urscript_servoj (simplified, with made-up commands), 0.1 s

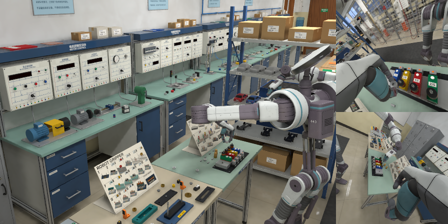R joints 108 74 -96 97 125 -72 -62, 598 -401 383, 0 0 -100, 17 99 0, 22, tips 24 29 133, 25 88 135, 9 54 92. L joints 89 48 -101 101 115 -57 -71, 556 121 143, 0 1 -100, 36 93 1, 10, tips 21 -35 153, 24 -75 155, 9 -55 78. Torso joints 558. Base. Camera -1105 1653 1169, 81 -49 -34, -52 -86 0
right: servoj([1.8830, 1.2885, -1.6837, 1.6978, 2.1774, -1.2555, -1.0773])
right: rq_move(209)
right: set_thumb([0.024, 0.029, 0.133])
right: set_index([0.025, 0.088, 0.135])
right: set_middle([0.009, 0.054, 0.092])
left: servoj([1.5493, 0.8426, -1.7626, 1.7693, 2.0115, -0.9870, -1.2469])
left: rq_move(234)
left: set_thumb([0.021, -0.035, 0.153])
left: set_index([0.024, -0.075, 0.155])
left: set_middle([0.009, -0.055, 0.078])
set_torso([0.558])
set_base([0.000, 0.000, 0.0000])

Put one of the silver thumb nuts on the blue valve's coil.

right: servoj([1.8827, 1.2879, -1.6838, 1.6975, 2.1775, -1.2544, -1.0775])
right: rq_move(208)
right: set_thumb([0.025, 0.029, 0.133])
left: servoj([1.5491, 0.7837, -1.7696, 1.7630, 1.9976, -0.9530, -1.2002])
left: rq_move(255)
left: set_thumb([0.023, -0.052, 0.148])
left: set_index([0.026, -0.059, 0.149])
set_base([0.000, 0.000, 0.0002])
